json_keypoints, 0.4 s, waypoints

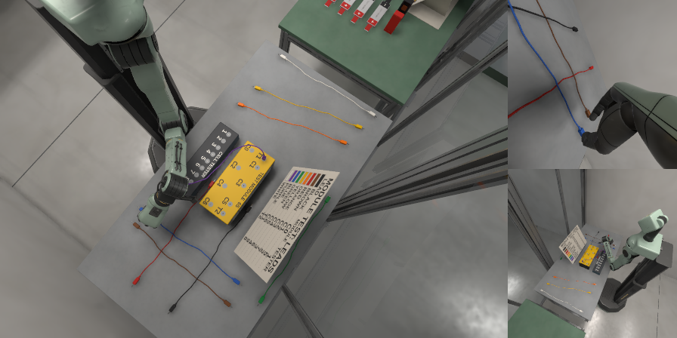R 320 -362 85, -47 -9 -88, 24 -97 -3, 15, tips 19 32 148, 20 80 150, 8 52 90, -13 48 80. Base. Camera 682 -191 1289, -14 17 -98, 76 65 0
{"arm": {"points": [376.0, -351.3, 190.4, 315.5, -345.3, 85.5, 324.0, -379.3, 84.5], "thumb": [19.4, 32.0, 148.2], "index": [20.2, 80.1, 149.9], "middle": [8.0, 52.3, 89.8], "ring": [-13.4, 48.5, 79.6]}, "base": [0.0, 0.0, 0.000]}

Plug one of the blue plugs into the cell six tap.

{"arm": {"points": [359.7, -381.9, 139.6, 275.3, -375.6, 52.8, 278.6, -410.7, 54.1], "thumb": [19.5, 32.3, 148.3], "index": [20.6, 80.2, 149.9], "middle": [7.9, 52.3, 89.5], "ring": [-13.4, 48.4, 79.0]}}
